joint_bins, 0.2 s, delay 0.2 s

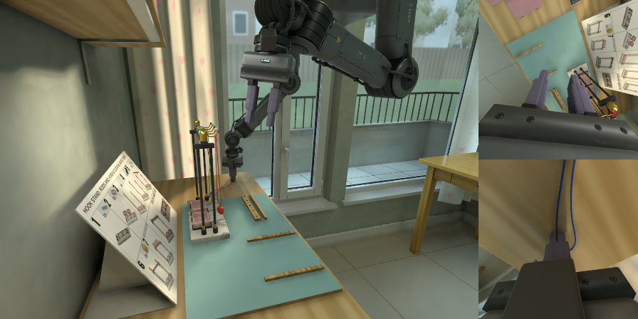R joints -8 5 15 57 -10 -50 -68, 267 -362 12, 0 0 -100, 88 -48 0, 0. L joints -16 -4 9 133 -1 -107 -134, 342 284 404, 16 0 -99, 81 -57 13, 34. Torso joints 770. Base. Camera 503 761 472, -22 -93 -30, -97 24 -2

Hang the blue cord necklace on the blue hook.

116 124 129 160 125 111 133 1 128 128 128 128 128 128 128 92 128 128 128 128
